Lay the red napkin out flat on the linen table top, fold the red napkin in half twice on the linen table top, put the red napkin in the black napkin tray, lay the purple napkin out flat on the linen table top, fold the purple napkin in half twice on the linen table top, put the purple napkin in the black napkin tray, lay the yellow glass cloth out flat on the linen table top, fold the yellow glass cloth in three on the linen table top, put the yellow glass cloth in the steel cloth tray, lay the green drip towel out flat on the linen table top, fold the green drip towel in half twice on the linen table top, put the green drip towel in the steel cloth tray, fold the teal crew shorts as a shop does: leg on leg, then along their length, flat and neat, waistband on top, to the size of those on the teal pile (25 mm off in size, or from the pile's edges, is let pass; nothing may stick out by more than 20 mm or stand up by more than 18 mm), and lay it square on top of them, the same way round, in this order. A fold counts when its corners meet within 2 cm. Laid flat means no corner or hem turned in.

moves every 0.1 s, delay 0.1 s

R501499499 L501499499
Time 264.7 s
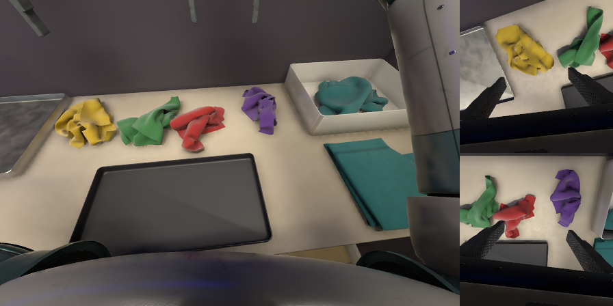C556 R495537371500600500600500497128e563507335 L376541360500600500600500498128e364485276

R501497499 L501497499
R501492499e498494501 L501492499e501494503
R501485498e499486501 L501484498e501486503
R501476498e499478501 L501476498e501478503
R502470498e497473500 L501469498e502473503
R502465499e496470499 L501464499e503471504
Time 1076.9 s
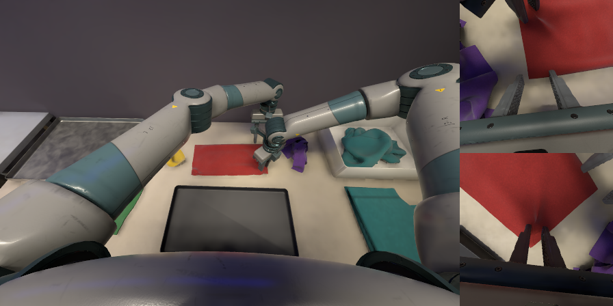C556 R537669347500600505579497562022e608558331 L537663380500599484400500500052e473577338

hold
hold
R499499498500500500506
hold
R500499497500500500505
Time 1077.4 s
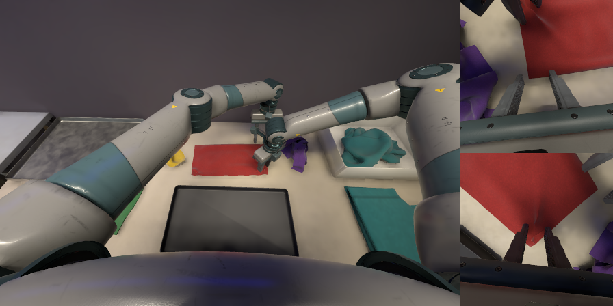C556 R537669346500600505579497562033e608558331 L537663380500599484400500500052e473577338

R499499498
hold
hold
R499496499500501500500 L499499498
R500493498500503500505 L499500497
R500489497500508500500 L499500496
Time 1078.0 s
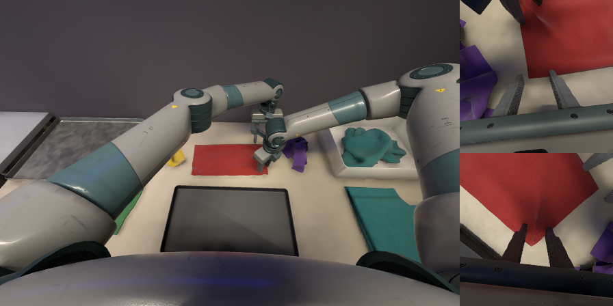C556 R537669346500600505579497562038e608558331 L537663380500599484400500500052e473577337

R500487496500512500500 L498501496501500500500
R500488496499516500500 L498501496503500500500
R500491496499518501504 L498501496505500500500
R501494496499520501500e502500498 L498500496505500500500
R501496496498521500500 L498500497506500499500
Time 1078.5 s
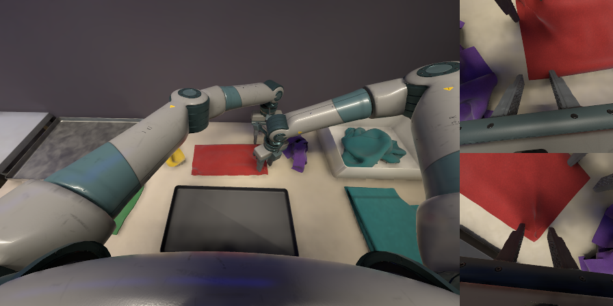C556 R537665345500600504588498548047e610556330 L537664379499599487400499500052e471577338

R500497496498521500500 L499500496505500499500
R500498496498521500504 L498501496506500499500
R500498496498521501500 L498500497505500499500
R501497496499521501500 L498499498505500500500
R500498496499518501500 L499499498505500500500
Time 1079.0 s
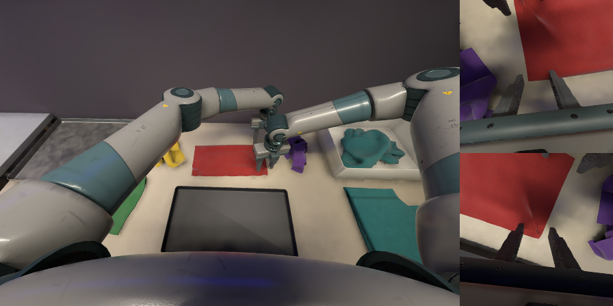C556 R538666344501600501598499519051e611559329 L537667378500600495400500500052e465578340

R500498497499514500500
R499499498499508500500
R499499499500504500504 L499499499501500500500
R499500499500501500500 L499499499
hold
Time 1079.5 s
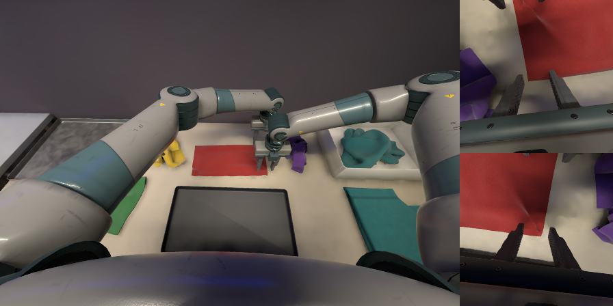C556 R538665343500600500600500501055e613560329 L537667378500600499400500500052e463577340

R499499498500500500497
hold
hold
hold
R500500497498500500480 L496500499498500500491
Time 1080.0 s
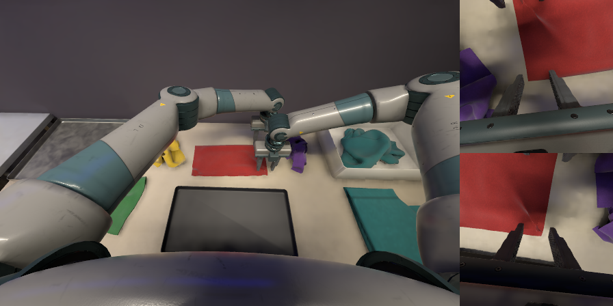C556 R538666343500600500600500500052e613560328 L537667378500600500400500500052e463577340

R502501495497500500460 L493501500496500500478
R502505494495500500475 L491505500494500500500
R502508494494500500500 L491508500493500500500
R501511495 L493510499494500500500
R500511497 L496510499
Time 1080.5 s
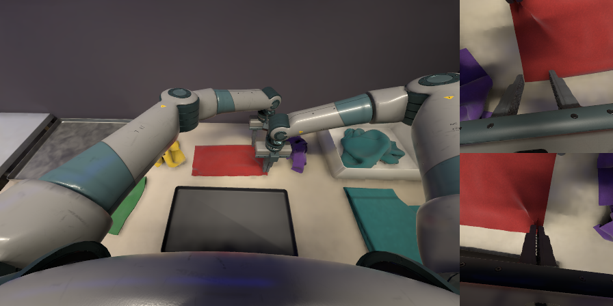C556 R539667342500600495600500500003e613561328 L535668378500600494400500500052e464579340

R500510498 L498508499
R500507499 L499506498
R499504499
hold
R499500499
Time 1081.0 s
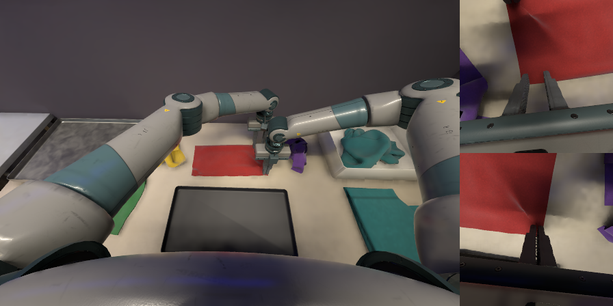C556 R539671341500600493600500500003e612564328 L534671378500600491400500500030e466581339

hold
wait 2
R499499498
R499499496
R499499495
R500500494
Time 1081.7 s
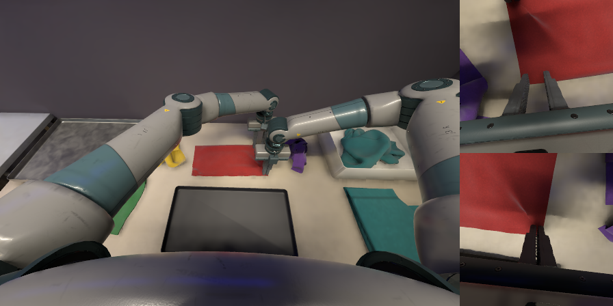C556 R539671341500600493600500500003e612564328 L534671378500600491400500500030e466581339

R500500494
R499499494
R499499494
R499499494
R499499494
